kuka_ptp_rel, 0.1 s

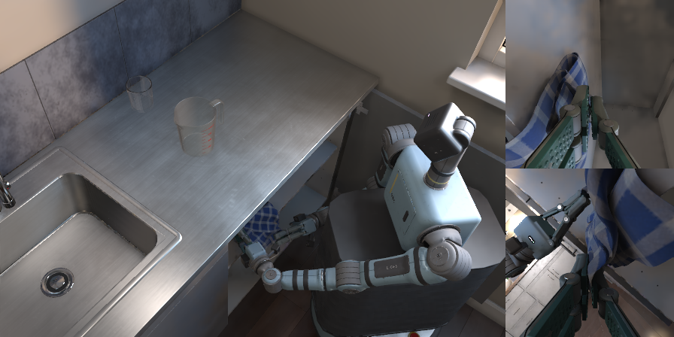R joints -8 4 61 148 -54 -101, 404 -143 493, 88 45 16, 40 -52 -76, 2. L joints 41 -15 33 74 -55 -9, 547 -125 585, 35 -91 -21, 8 -20 98, 1. Torso joints 47. Camera 675 782 2090, -11 -61 -78, -99 12 4

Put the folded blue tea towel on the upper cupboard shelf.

R: GRIP(0.0)
L: PTP_REL {A1 -1.21, A2 0.84, A3 2.11, A4 -0.39, A5 -1.93, A6 0.69}
L: GRIP(0.0)
